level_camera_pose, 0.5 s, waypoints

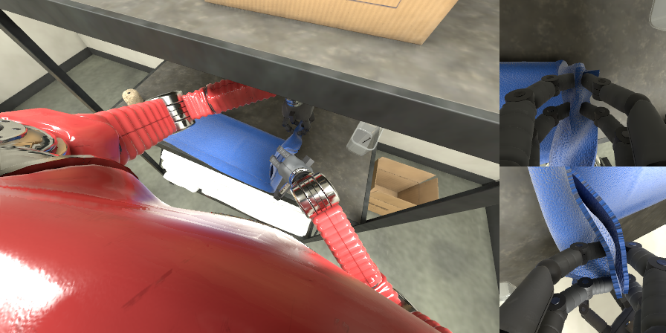R 122 503 278, -4 69 72, -80 -45 39, 0, tips 20 18 135, 18 32 147, -18 32 147, -18 24 129. L 185 504 413, 33 94 5, 85 -27 -45, 1, tips 18 5 146, 18 -13 145, -18 -16 145, -18 3 146. Head 25 63. Camera 1514, 0 89 45, 100 0 0
R530626320496569572420455539000t500500500i500500500m500500500r500500500 L546626353533594505585473455001t500500500i500500500m500500500r500500500 E500500

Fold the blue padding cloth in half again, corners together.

R515627331487572568407467516000t499507494i500466485m500464485r500510493 L532629362529595504586476454000t500471479i500540473m500540474r500461468
